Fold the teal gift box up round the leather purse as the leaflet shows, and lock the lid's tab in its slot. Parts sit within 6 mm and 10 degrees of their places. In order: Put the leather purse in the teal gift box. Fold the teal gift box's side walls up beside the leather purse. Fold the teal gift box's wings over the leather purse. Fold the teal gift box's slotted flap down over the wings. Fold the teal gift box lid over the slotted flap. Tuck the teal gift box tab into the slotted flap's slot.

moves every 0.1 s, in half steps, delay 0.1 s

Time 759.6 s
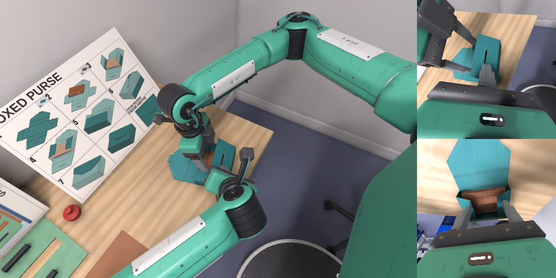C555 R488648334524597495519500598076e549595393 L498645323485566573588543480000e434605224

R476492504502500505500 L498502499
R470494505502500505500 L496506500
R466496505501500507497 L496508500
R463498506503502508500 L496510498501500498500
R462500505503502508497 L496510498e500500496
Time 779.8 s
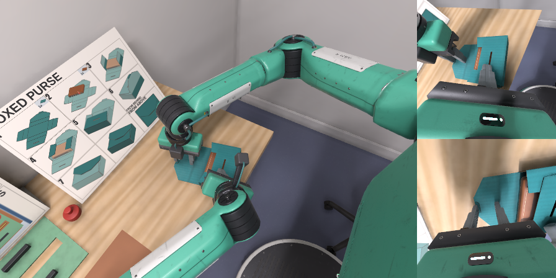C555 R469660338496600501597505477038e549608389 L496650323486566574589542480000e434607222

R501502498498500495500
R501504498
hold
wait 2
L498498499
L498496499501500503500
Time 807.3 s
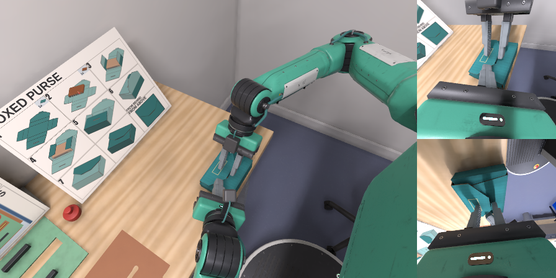C555 R501650324474588461585501447027e590613398 L495649316499546589591538481000e474663185

R501502498499500497500
R501502498497500496500
R501502498
R501502498499500497500
R501504498
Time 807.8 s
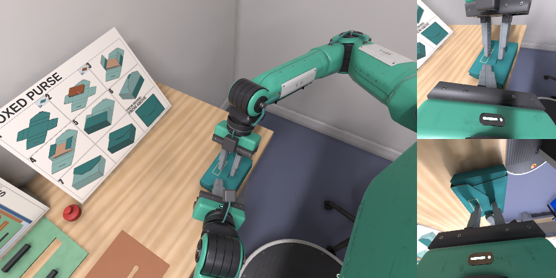C555 R501650324476588459585498447027e590613397 L495649316499546589591538481000e474663185

hold
R501506498
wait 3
R501504498
R501502498
R501500498
R501498498
R501496498
R501494498
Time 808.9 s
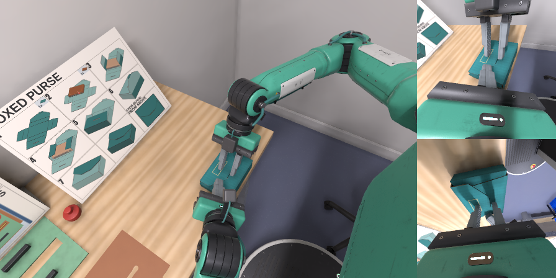C555 R501650324477588459585498447027e590613397 L495649316499546589591538481000e474663185

hold
R501494498
hold
hold
hold
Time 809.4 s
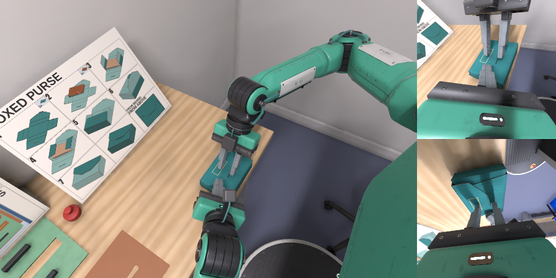C555 R500649324477588459585497447027e589613398 L495649316499546589591538481000e474663185

L501498498
L501496498
L501494498
L501492498
L499490497
L500488496
L498488495
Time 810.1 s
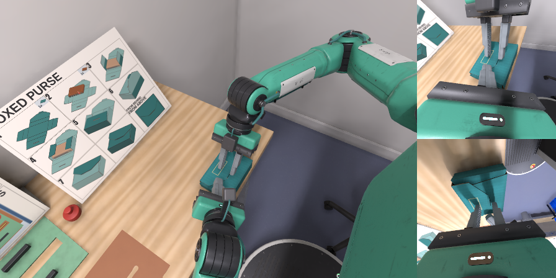C555 R501649324477588459585497447027e589613398 L495648316499546589591538481000e473663186

L496488491
L494490490
L494494490
L494496490
L495496493
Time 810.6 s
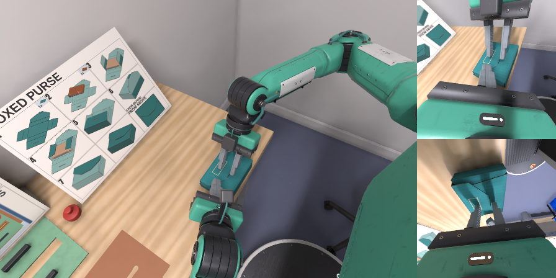C555 R501649324477588459585497447027e589613398 L493646314499546589591538481000e471661185

L498498495
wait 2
L501498498
hold
R504494502 L496496494497502501500
R507488508 L494494490493504501500
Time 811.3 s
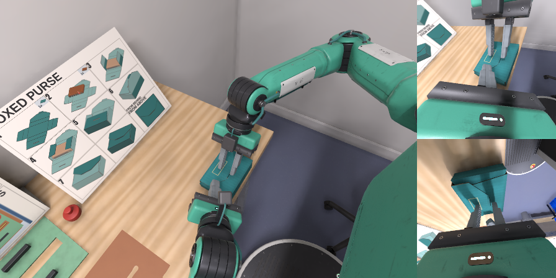C555 R501649324477588459585497447027e589613398 L493645313499546589591538481000e471661184

R511486514 L491494487490504502500
R516486521 L491496487490504502500
R521490530 L492502485488506501500
R524494537 L491506487487508500500
R527498540502500501500 L493510487484508501500
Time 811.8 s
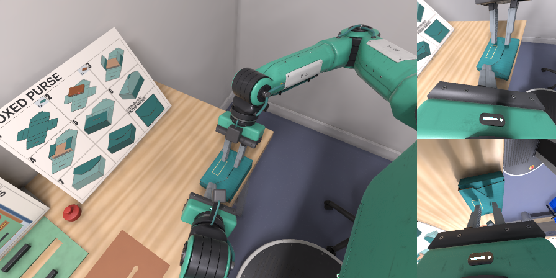C555 R504646329477588459585498447027e596609399 L490645310502553584589537474000e465656184

R527504540 L493512487486508502500
R524510537e546474503 L495516488486508502500
R521516533 L496520489484508501500
R517520524501500503500 L498518490484508501500
R513522518 L502518492484508501500
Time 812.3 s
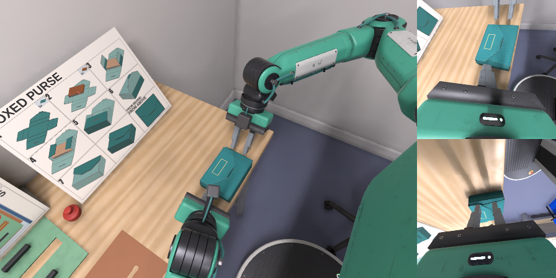C555 R510648340477588460585498447027e608603399 L488649308508565576587533463000e458651185

R508520511 L503516495486508502500
R504518504 L502514496486506502500
R499516497 L503510499488506501500
R498512495502502501500 L504508500488506501500
R497506492 L504506500490506502500
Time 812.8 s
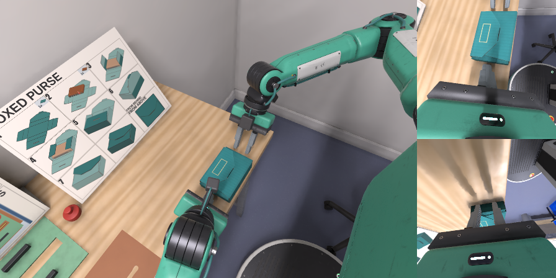C555 R512654343476588460585499447027e612603398 L489654307512575566583528453000e455648190

R498502490 L505502503493504501500
R496500489 L504502504496502500500
R496500491 L504500504
R496498491 L504498504
R496498491 L504498504
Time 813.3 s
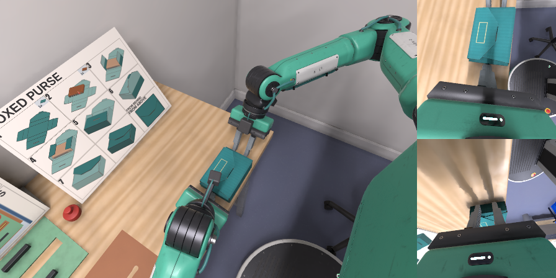C555 R511656341475588460585500447027e611604398 L490655308513579560582526448000e453647194

R498498490 L505498503
R497498492 L505498503
R497498492 L505498503
R499498493
R500498496
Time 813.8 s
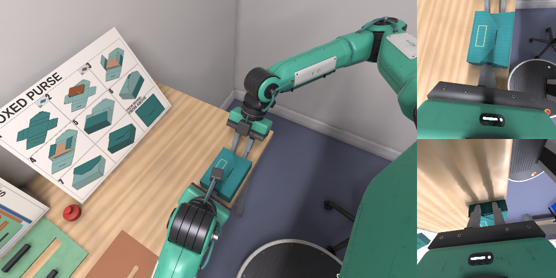C555 R510656340475588461585500447027e609605398 L491655310513579560582526448000e454647196

R500498496 L501498498
hold
hold
hold
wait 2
R499498497
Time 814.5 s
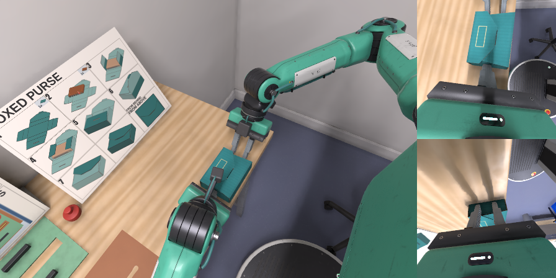C555 R510656339475588460585500447027e609605398 L491655310513579560582526449000e454647196

hold
hold
hold
R499498497500498500500 L501500498500498500500
R496498500 L500500500
R492498503500496500500 L497500501500496500500
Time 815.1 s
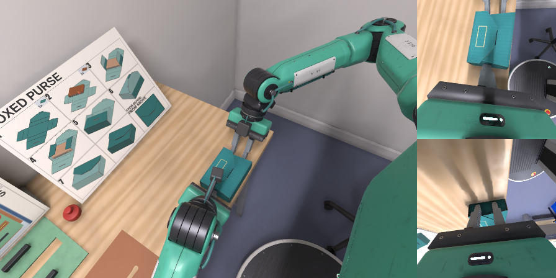C555 R510656339475588460585500447027e608605398 L491655310513579560582526449000e454647196

R490498502500494500500 L496500500500494500500
R489498504500494500500 L496500500500494500500
R487498507500494500500 L495498502500494500500
R486498506500492500500 L494498504500494500500
R486498506500492500500 L494498504500492500500
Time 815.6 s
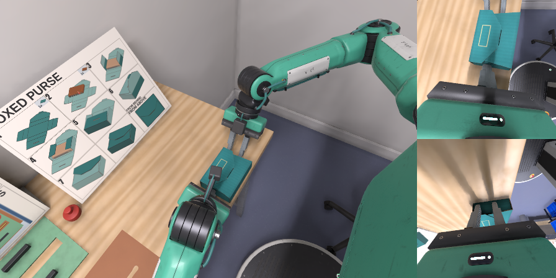C555 R507655341477588459587500451027e605607399 L490655311510579561584526453000e454648197

R485500508502492501500 L494498504500492500500
R485498508502492501500 L494498504502492501500
R486498506500492500500 L493500501502492501500
R484498505500494500500 L495500502500492500500
R487498504500494500500 L495498502500494500500
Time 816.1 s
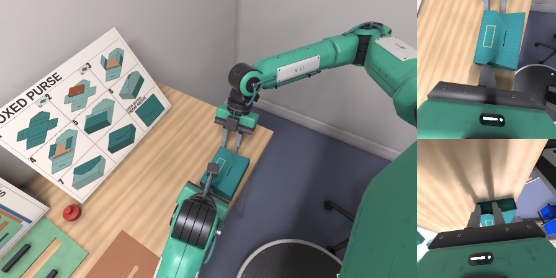C555 R502656344480588457591500458027e601608399 L488655312505579562588526459000e455649198

R491498504500494500500 L495498502500496500500
R494498504 L496498500500496500500
R495498502502498501500 L498498499
L501498498500498500500
hold
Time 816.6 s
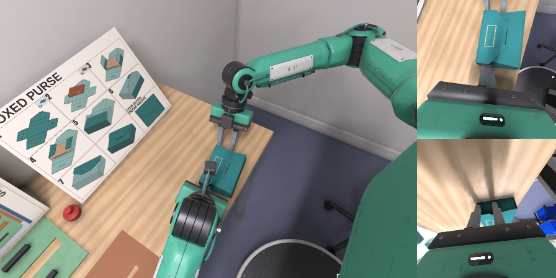C555 R500656345482588457593500462027e598609399 L486655313503579561589526463000e456649199

R501498498500500500500
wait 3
R500498500 L500498496
R502498501 L498498495
R504498502 L498498495
R504498502 L499498493
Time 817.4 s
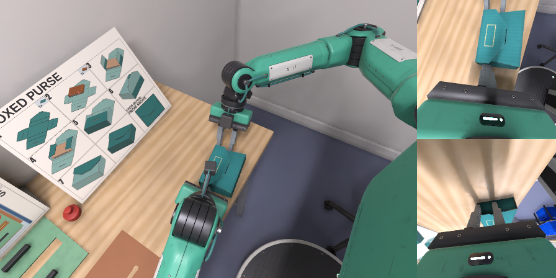C555 R500656346482588457593500462027e598609399 L486655313503579561589526463000e456649199

R503498504 L498500490
R503498504 L498500490
R503498504 L497498492
R504498504 L497498492
R504498506 L498498490
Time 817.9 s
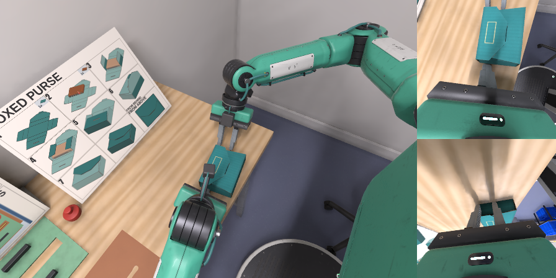C555 R500656347482588457593500462027e599608399 L485655311502579561590526463000e455649197

L499498493
hold
hold
hold
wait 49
R504500496499500502523
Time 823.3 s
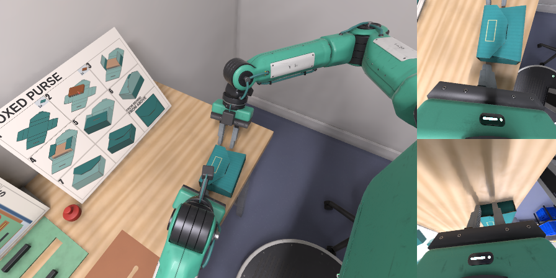C555 R501656348482588457593500462027e600608399 L485655310502579561589526463000e455649196

R507500495497500505540
R508498493496500507533
R509498491496500507532
R509498491496498509500
R511498492496498509515
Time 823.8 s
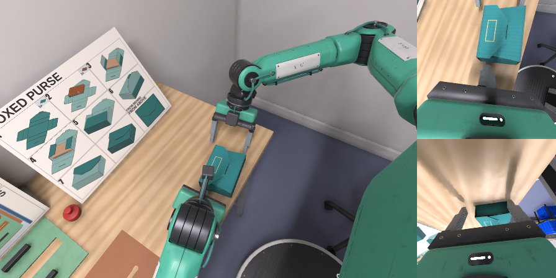C555 R502656347478586454593504463095e603608399 L485655310503579561589526463000e455649196

R511498492496500509500
R509500491496500509500
R509500491496500507500
R506498492497500505500
R503498490498500504500
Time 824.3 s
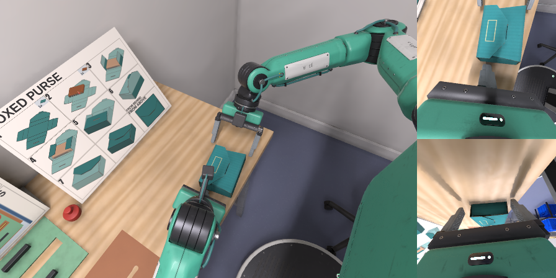C555 R505656346471582451592510463110e610606398 L485655310503579561589526463000e455649196

R498498486498498504500
R494498481
R492498480497500501500
R493498479496500503500
R492498476496500503500
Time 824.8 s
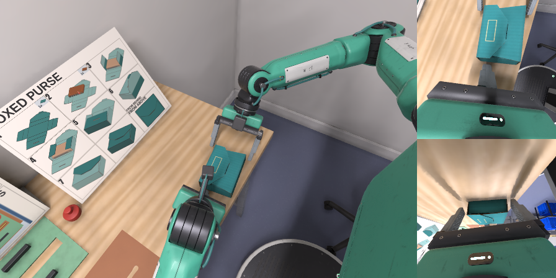C555 R504656342470580449592511463110e609607398 L485655310503579561590526463000e455649196

R492498476
R493500479499500502500
R494498481498500504500
R496498485
R498498490
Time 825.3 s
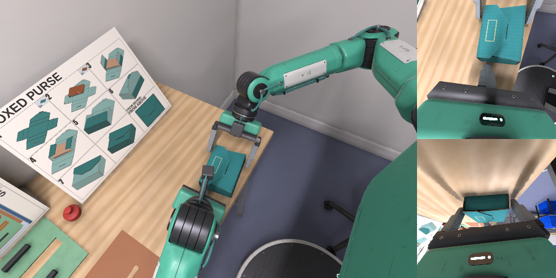C555 R502656337468578447592512463110e607610397 L485655310503579561589526463000e455649196

hold
hold
hold
R501498498500500500497
R501498498500500500496
R501498498500500500497
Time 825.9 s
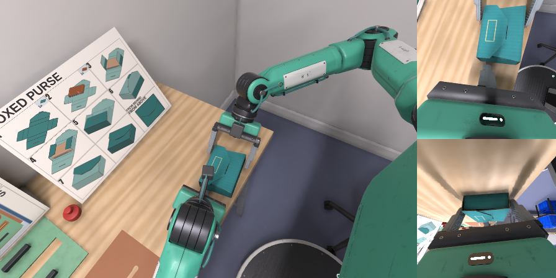C555 R501656336468578447592512463106e606610397 L485655310502579561589526463000e455649196

hold
R501498498500500500497
hold
R501498498500500500497
hold
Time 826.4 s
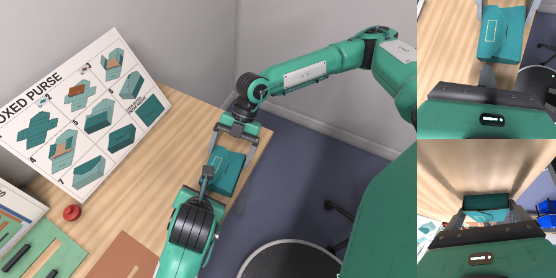C555 R501656336468578447592512463099e606610397 L485655310503579561589526463000e455649196

hold
R500498496500500500497
hold
R501498498500500500496
R501498498500500500508
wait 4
R502498496500500500514
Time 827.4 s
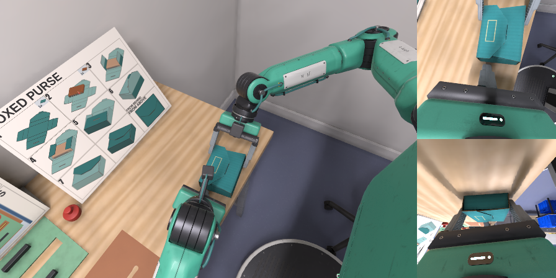C555 R501656336468578446592512463098e606610397 L485655310502579561589526463000e455649196

hold
hold
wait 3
R501490498 L499498493
R501478498 L499496488
R499468497 L500494487
